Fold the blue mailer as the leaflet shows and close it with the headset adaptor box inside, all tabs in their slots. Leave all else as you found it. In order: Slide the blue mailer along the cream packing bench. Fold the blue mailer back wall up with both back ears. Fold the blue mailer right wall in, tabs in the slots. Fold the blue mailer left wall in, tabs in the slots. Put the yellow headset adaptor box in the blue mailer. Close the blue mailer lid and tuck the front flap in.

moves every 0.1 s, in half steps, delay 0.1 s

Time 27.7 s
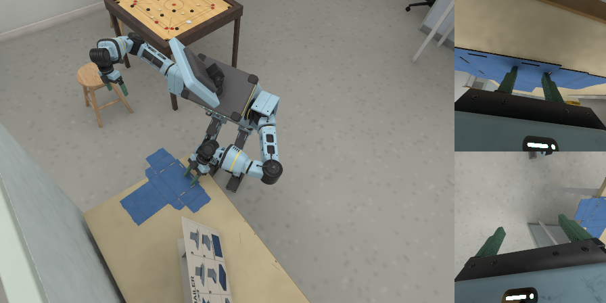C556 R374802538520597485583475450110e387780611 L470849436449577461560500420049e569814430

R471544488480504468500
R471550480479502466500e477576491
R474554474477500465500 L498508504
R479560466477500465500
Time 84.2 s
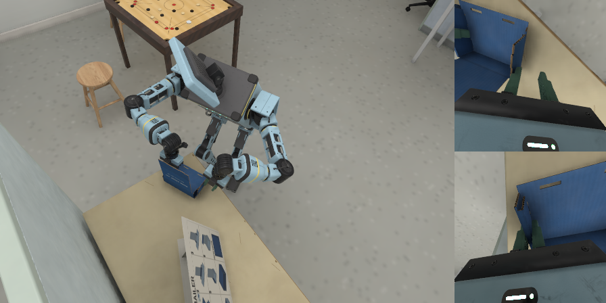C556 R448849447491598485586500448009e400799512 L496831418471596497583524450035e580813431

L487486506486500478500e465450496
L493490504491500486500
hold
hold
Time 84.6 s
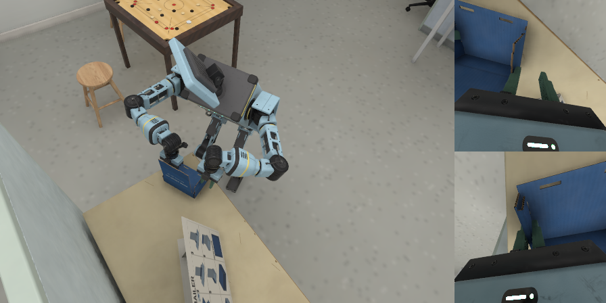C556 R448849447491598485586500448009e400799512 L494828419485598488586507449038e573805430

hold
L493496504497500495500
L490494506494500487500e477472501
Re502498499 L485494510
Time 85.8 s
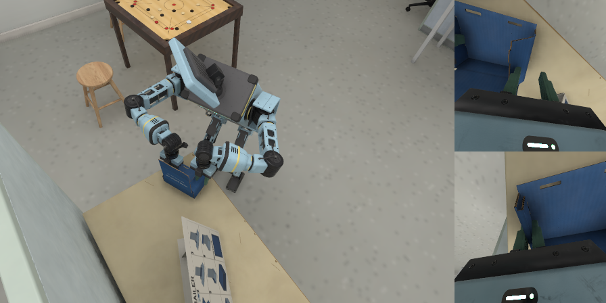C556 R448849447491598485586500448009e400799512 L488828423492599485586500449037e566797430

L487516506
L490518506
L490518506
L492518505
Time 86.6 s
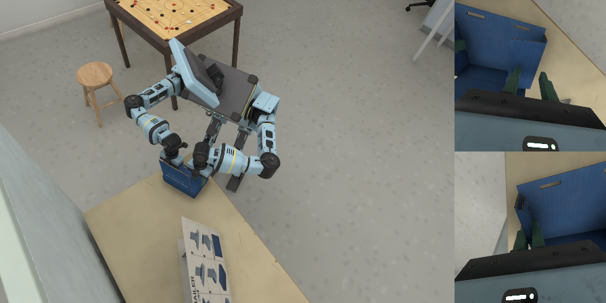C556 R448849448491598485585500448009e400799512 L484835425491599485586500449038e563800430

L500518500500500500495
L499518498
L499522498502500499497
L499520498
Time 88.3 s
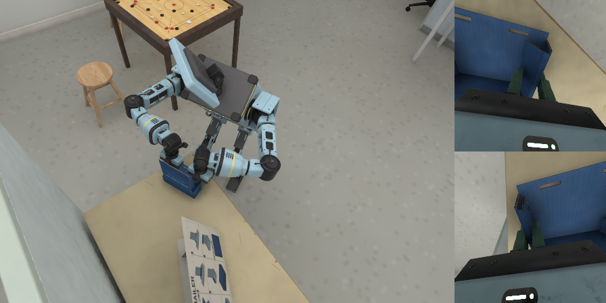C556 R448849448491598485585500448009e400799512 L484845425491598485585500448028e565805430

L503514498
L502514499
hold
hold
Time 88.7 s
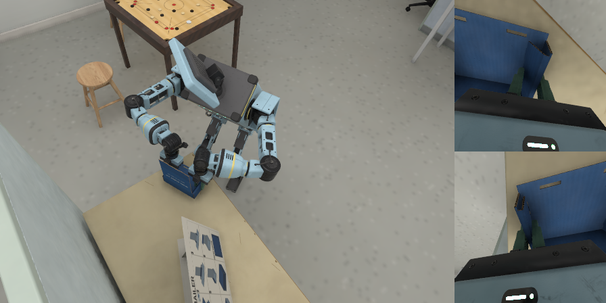C556 R448849448491598485585500448009e400799512 L484847425491599485585500448026e565806429

hold
L502506499500500500493
L502504499500500500490
L503504498
L503504498499500498490
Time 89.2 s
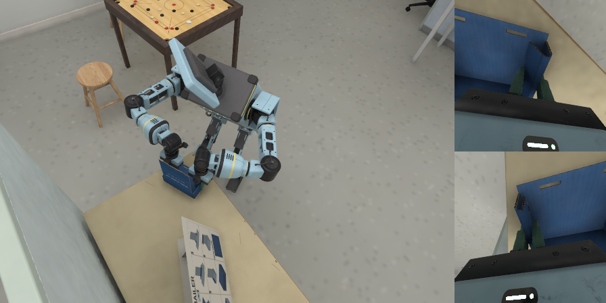C556 R448849448491598485585500448009e400799512 L484848425491598485585500448024e565806429

L505504497499500498490
L505504497499500498490
L505504497499500498490
L505504497498500497490
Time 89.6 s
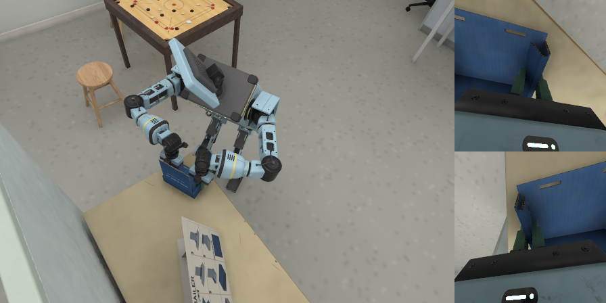C556 R448849448491598485586500448009e400799512 L485848425490598486585502448020e566806429

L505504497498500497490
L507504496498500497491
L506504494498500497491
L504504495498500497492
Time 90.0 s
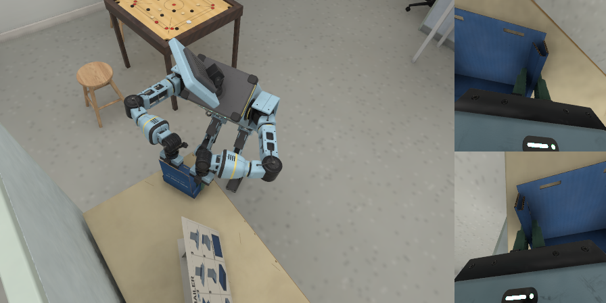C556 R448849448491598485586500448009e400799512 L485848424489598486586502448015e567806429

L504504495498500497493
L502504496498500497493
L502504496498500497494
L499504498499500498495
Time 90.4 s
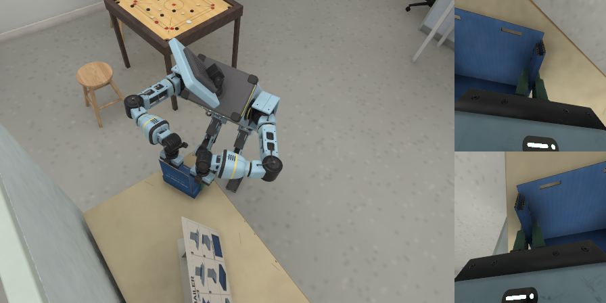C556 R448849448491598485585500448009e400799512 L486848424491598485586501448009e567806429

hold
hold
L499504498500500500507
L499506498
hold
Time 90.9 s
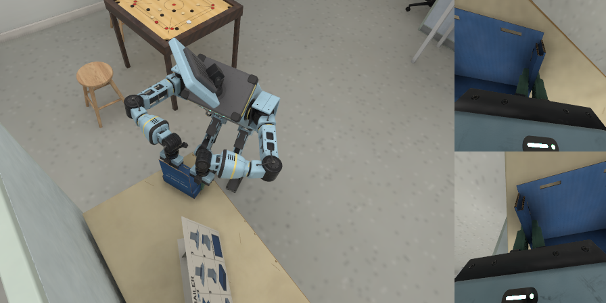C556 R448849448491598485585500448009e400799512 L486848424491598485586500448009e567806429

L497508499
L497508499500500500507
hold
L497508499
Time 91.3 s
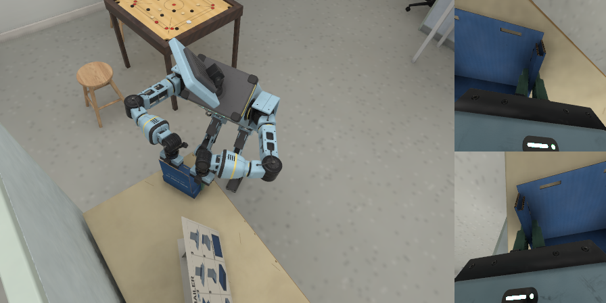C556 R448849448491598485585500448009e400799512 L486848424491598485586500448009e567806429

L498510501
L497512499
hold
L497512499
hold
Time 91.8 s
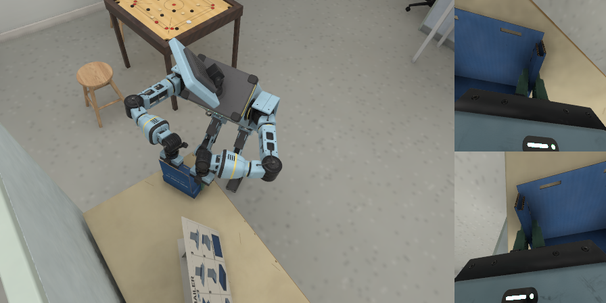C556 R448849448491598485585500448009e400799512 L486848424491598485586500448009e567806429

L498512501502500499507
hold
hold
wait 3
R500504500500500500515 L499504498500500500514
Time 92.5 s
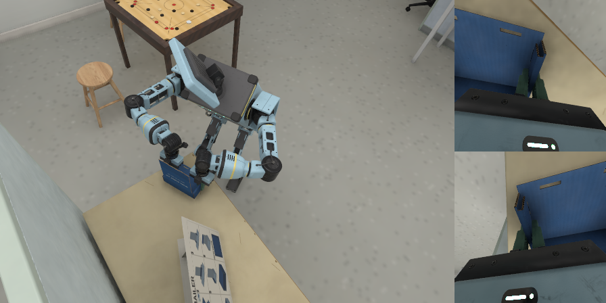C556 R448849448491598485585500448009e400799512 L486848424491598485586500448009e567806429

R498502501500500500521 L498498497500500500521
R498492501 L497486495500500500500
R501478502 L499478498
R503458505 L504462502
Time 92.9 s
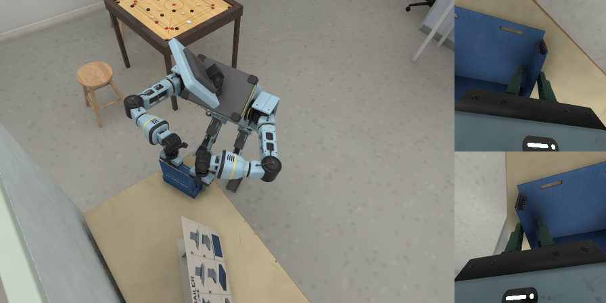C556 R447849448491598485585500448030e400799512 L485848423492599485586499448030e566806429

R504442507501500502504 L505446504500500500503
R504434510e506458506 L506436506
R500436512502500499505 L510436508
R488456515 L526456514503500498500
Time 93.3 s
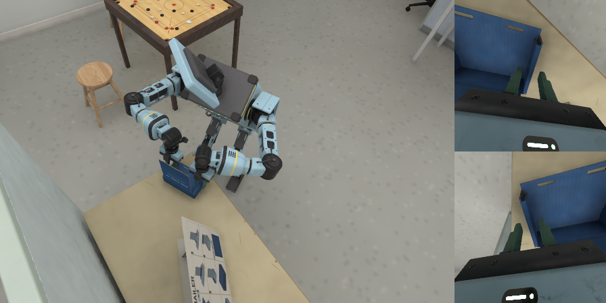C556 R448838449490598485586501448034e401793513 L486837424492599485586499448033e566801430

R476482518500500500507 L543482523508500495500
R462490522e486500511 L559492533512498492500e546480506
R453490527500500500508e466498536 L572492542515498490503e559474510
R451490531 L578492545517498489500
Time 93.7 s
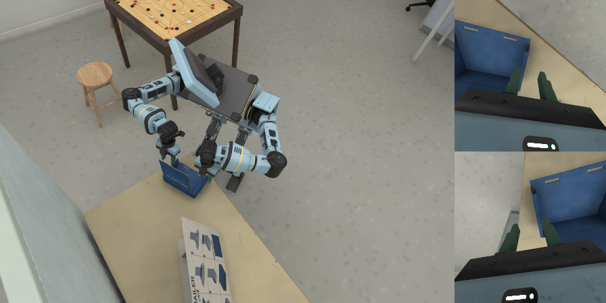C556 R443831453490598486586501448046e397790517 L495831429495599490586499448033e572797431

R451490531500500500507 L581492546518498491500e562492512
R453490530 L582490543516498492500
R455490531500500500508 L582490543517498489500e563494517
R454488532 L580488544517498489500e562484522
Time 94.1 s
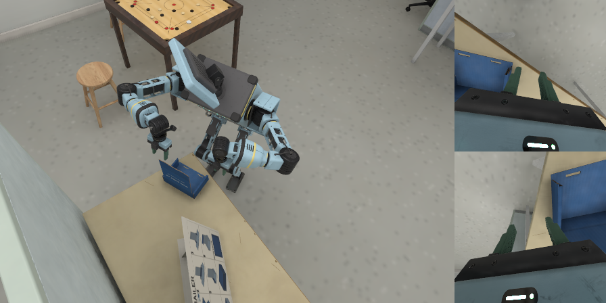C556 R433829459491598486586501448061e390790525 L512829439501600502586500450036e586794433

R451490531500500500507 L578488545517498489503
R453490530 L578488545518498491500e560500524
R456492528503500501504 L575492543518498491500
R465492523 L560494535514498491500
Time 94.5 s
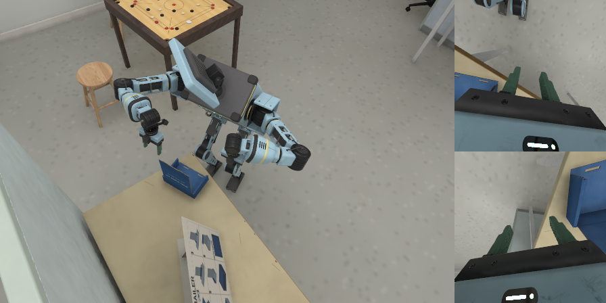C556 R423827466491598485586500448076e384791535 L529827448508599514587500451039e599793438

R475496516500500500500 L545496526510500494500
R486496509 L525496513505500497500
hold
hold
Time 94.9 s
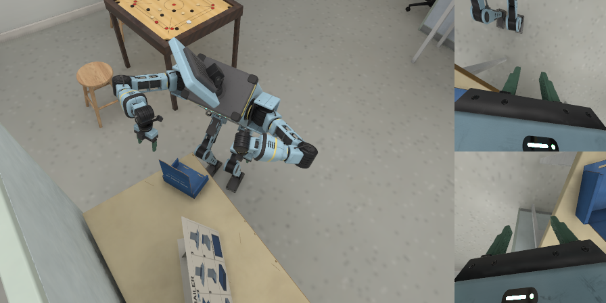C556 R417825470491598485586500448080e381791540 L539825454511597521587500452039e606794442

hold
hold
hold
R495498496
R483492487494502499500
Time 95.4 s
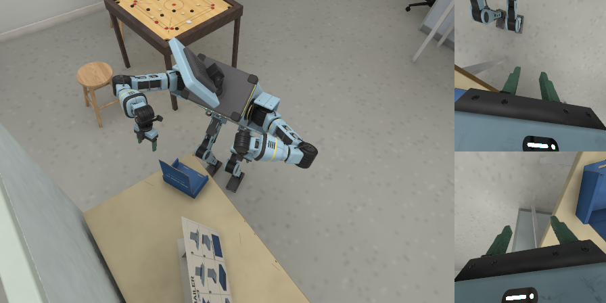C556 R417825470491598485586501448080e381791540 L539825454512597521588500452039e606794442

R461486475488506496500
R435478468482510495500e487522517
R410472463478514495500
R380470465473520496500e482534531
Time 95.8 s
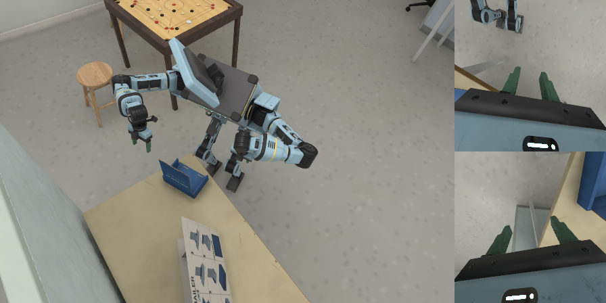C556 R409822465492597478583494445080e380793542 L539825454512597521588500452039e606794442

R349468475471524499500e480540536 Le501494502
R318472493472528504500e481544541
R289476518473534506500e482540550
R270492552479538508500e483542556
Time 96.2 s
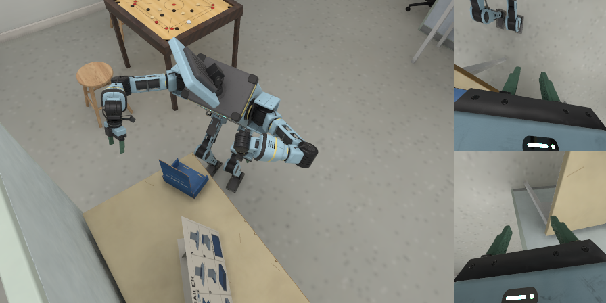C556 R378815460488591461573481434080e376800549 L539825454512597521588500452039e606794442

R260502588484542512500e485536562
R262518625491544515500e487536565
R272528659498544515500e491532565
R294536687504544514500e493524564
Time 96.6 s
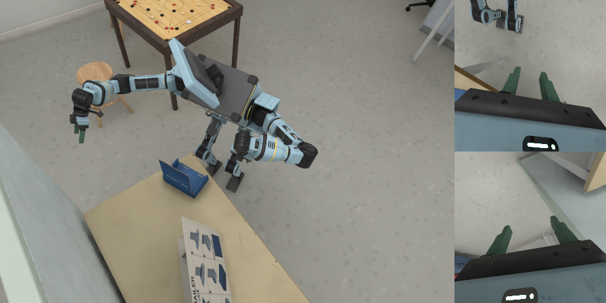C556 R328816477470585457552477418080e373809561 L539826454512597521588500452039e606795442

R324544704510542512500e497520563
R357546707515538512500e499518558
R389544698517534508500
R417540683518530505500e501508547 L500502500
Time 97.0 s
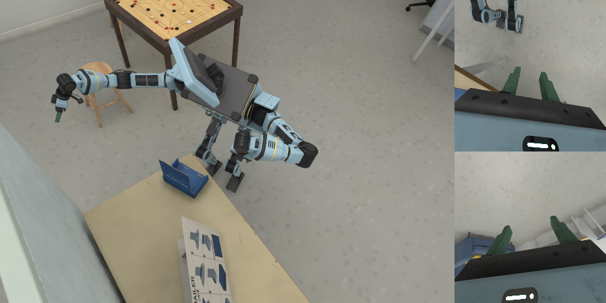C556 R290825519452584474528486405080e372813574 L539825454512597521588500452039e607794442

R442532658517524504500
R463524625513518501500e503506527
R479514587510512501500
R491512546507506500500
